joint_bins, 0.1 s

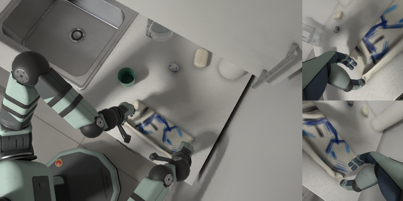R joints 119 -6 50 57 41 -35 -52, 597 38 965, -16 -14 -98, 73 65 -22, 37, tips 12 15 105, 20 64 105, 5 64 106, -8 34 55. L joints 147 27 42 124 66 -11 33, 437 218 965, -15 -14 -98, -73 -65 20, 36, tips 13 -15 104, 20 -64 105, 5 -64 105, -8 -34 55. Torso joints 676. Camera 485 9 1963, 6 25 -97, 97 -24 0

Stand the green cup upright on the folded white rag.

130 127 127 125 129 124 128 116 128 128 128 128 128 128 128 128 128 128 128 128 135 131 127 126 130 122 122 114 128 128 128 128 128 128 128 128 128 128 128 128 128
